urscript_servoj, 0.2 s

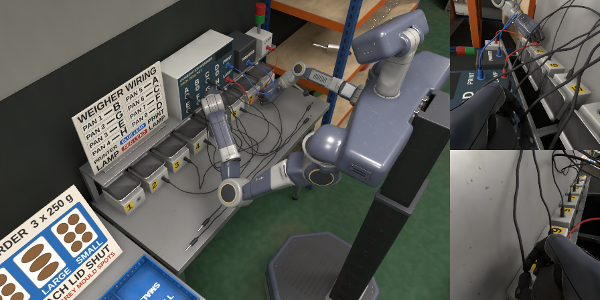R joints 58 45 -64 63 78 -56 -128, 609 -323 32, 71 -14 -69, -1 98 -21, 0, tips 18 37 106, 19 55 107, 7 43 70, -10 40 63, -21 39 56. L joints 24 54 -51 81 57 -61 -74, 637 51 220, 70 0 -71, 0 100 0, 0, tips 19 -38 104, 19 -53 106, 7 -44 69, -10 -40 61, -21 -39 55. Torso joints 589. Base. Camera -145 917 1236, 42 -53 -74, -79 -62 -1
servoj([1.0049, 0.7773, -1.1162, 1.1000, 1.3527, -0.9849, -2.2262]) # right
rq_move(255) # right
set_thumb([0.018, 0.037, 0.106]) # right
set_index([0.019, 0.055, 0.107]) # right
set_middle([0.007, 0.043, 0.070]) # right
set_ring([-0.010, 0.040, 0.063]) # right
set_little([-0.021, 0.039, 0.056]) # right
servoj([0.4265, 0.9338, -0.8829, 1.4212, 0.9879, -1.0639, -1.2837]) # left
rq_move(255) # left
set_thumb([0.019, -0.038, 0.104]) # left
set_index([0.019, -0.053, 0.106]) # left
set_middle([0.007, -0.044, 0.069]) # left
set_ring([-0.010, -0.040, 0.061]) # left
set_little([-0.021, -0.039, 0.055]) # left
set_torso([0.589])
set_base([0.000, 0.000, 0.0000])

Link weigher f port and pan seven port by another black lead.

servoj([0.9574, 0.8022, -1.0954, 1.0445, 1.3737, -0.9690, -2.2422]) # right
set_thumb([0.018, 0.040, 0.105]) # right
set_index([0.019, 0.051, 0.105]) # right
set_middle([0.007, 0.043, 0.068]) # right
set_ring([-0.010, 0.040, 0.060]) # right
set_little([-0.021, 0.039, 0.055]) # right
servoj([0.4058, 0.9576, -0.8696, 1.3601, 1.0065, -1.0420, -1.3144]) # left
set_thumb([0.018, -0.040, 0.104]) # left
set_index([0.020, -0.050, 0.105]) # left
set_middle([0.007, -0.044, 0.066]) # left
set_ring([-0.010, -0.041, 0.059]) # left
set_little([-0.021, -0.040, 0.053]) # left
